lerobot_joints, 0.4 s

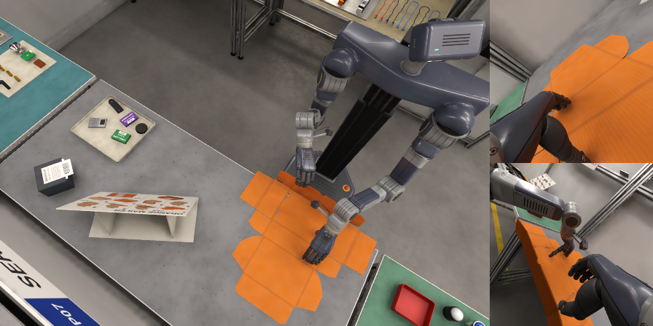R joints -25 -2 27 134 31 -84 -31, 391 -107 129, 29 14 -95, 72 61 32, 50, tips 15 14 125, 21 79 126, 4 80 125, -12 80 122, -27 82 109. L joints -1 31 -27 81 -4 -73 29, 583 64 15, 5 0 -100, -100 0 -5, 96, tips 15 15 122, 21 -106 124, 4 -105 126, -13 -107 122, -28 -104 102. Torso joints 601. Base. Camera 925 -118 1183, -39 -19 -90, -55 84 5
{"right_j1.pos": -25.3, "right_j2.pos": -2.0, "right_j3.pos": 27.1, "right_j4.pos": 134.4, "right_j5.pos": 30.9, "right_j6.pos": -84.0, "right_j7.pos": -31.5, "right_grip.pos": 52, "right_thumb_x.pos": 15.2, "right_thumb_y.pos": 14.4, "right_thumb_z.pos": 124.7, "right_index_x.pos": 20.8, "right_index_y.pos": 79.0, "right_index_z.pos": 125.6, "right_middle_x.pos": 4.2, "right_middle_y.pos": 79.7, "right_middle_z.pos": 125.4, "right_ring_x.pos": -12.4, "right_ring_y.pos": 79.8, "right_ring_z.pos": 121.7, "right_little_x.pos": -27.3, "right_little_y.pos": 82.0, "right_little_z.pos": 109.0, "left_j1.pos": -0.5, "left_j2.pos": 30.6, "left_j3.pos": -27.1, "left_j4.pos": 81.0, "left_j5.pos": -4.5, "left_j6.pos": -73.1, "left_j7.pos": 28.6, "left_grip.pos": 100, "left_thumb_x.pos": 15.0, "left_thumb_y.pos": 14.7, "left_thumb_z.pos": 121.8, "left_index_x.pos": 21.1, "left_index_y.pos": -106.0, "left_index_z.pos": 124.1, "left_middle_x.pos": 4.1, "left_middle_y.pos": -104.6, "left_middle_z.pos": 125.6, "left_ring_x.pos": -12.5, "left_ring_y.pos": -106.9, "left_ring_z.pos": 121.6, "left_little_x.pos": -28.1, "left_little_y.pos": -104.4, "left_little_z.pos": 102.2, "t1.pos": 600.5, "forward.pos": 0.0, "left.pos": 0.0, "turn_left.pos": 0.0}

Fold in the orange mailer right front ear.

{"right_j1.pos": -24.1, "right_j2.pos": -27.1, "right_j3.pos": 32.8, "right_j4.pos": 133.2, "right_j5.pos": 64.1, "right_j6.pos": -55.9, "right_j7.pos": -64.2, "right_grip.pos": 52, "right_thumb_x.pos": 15.3, "right_thumb_y.pos": 14.7, "right_thumb_z.pos": 124.7, "right_index_x.pos": 20.8, "right_index_y.pos": 79.0, "right_index_z.pos": 125.7, "right_middle_x.pos": 4.2, "right_middle_y.pos": 79.6, "right_middle_z.pos": 125.4, "right_ring_x.pos": -12.5, "right_ring_y.pos": 79.6, "right_ring_z.pos": 121.7, "right_little_x.pos": -27.2, "right_little_y.pos": 82.0, "right_little_z.pos": 109.1, "left_j1.pos": -0.2, "left_j2.pos": 29.4, "left_j3.pos": -27.4, "left_j4.pos": 80.1, "left_j5.pos": -5.2, "left_j6.pos": -71.1, "left_j7.pos": 28.8, "left_grip.pos": 94, "left_thumb_x.pos": 15.8, "left_thumb_y.pos": 6.8, "left_thumb_z.pos": 123.9, "left_index_x.pos": 21.1, "left_index_y.pos": -105.7, "left_index_z.pos": 124.2, "left_middle_x.pos": 4.1, "left_middle_y.pos": -108.1, "left_middle_z.pos": 125.4, "left_ring_x.pos": -12.5, "left_ring_y.pos": -106.9, "left_ring_z.pos": 121.5, "left_little_x.pos": -28.1, "left_little_y.pos": -104.4, "left_little_z.pos": 102.2, "t1.pos": 599.3, "forward.pos": 0.1, "left.pos": 0.0, "turn_left.pos": 0.0}
